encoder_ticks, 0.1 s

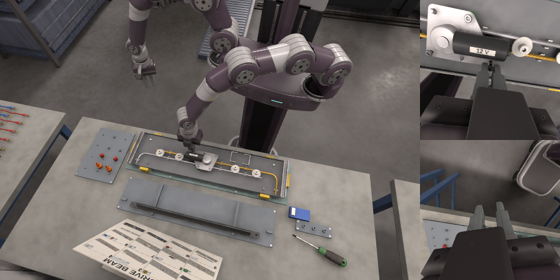R joints 72 23 46 90 0 22 72, 168 -527 162, -1 1 -100, -59 81 1, 24. L joints -53 64 16 64 0 36 64, 358 -203 88, 0 0 -100, 20 -98 -1, 10. Torso joints 887. Base. Camera 768 104 1015, -44 -23 -87, -43 90 -2
2869,2305,2566,3074,2043,2299,2871,24,1449,2780,2235,2772,2048,2455,2781,10,887,0,0,2048

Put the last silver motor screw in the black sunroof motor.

2869,2305,2566,3074,2043,2299,2871,24,1448,2786,2234,2767,2044,2457,2785,0,887,0,0,2048
